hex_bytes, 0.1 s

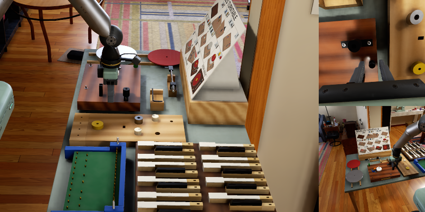R -130 847 1476, -1 100 0, 4 0 -100, 36. Base. Camera 1673, 2 51 86, 100 -5 0

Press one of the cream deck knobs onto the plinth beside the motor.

8028037727FF80081CAC6800800800
